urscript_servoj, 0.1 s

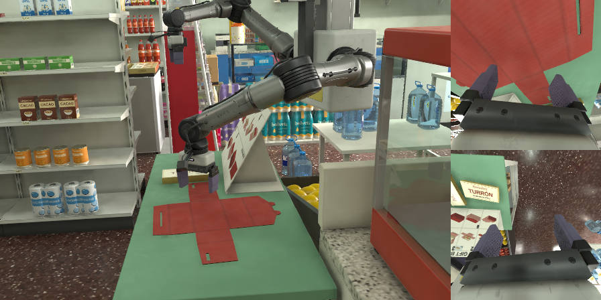R joints -30 131 29 92 125 -81 21, 506 -417 1242, 0 0 -100, 0 -100 0, 94. L joints 96 39 -121 86 97 -64 88, 581 273 937, 0 1 -100, 71 -71 -1, 94. Torso joints 379. Base. Camera 816 1453 1412, -25 -92 -29, -96 27 -4
servoj([-0.5284, 2.2873, 0.5055, 1.6123, 2.1744, -1.4222, 0.3609]) # right
rq_move(0) # right
servoj([1.6770, 0.6826, -2.1169, 1.4923, 1.6992, -1.1088, 1.5410]) # left
rq_move(0) # left
set_torso([0.379])
set_base([0.000, 0.000, 0.0000])

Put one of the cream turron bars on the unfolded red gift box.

servoj([-0.5271, 2.2873, 0.5060, 1.6115, 2.1752, -1.4232, 0.3603]) # right
servoj([1.6720, 0.5793, -2.0981, 1.5084, 1.6988, -1.1075, 1.4068]) # left
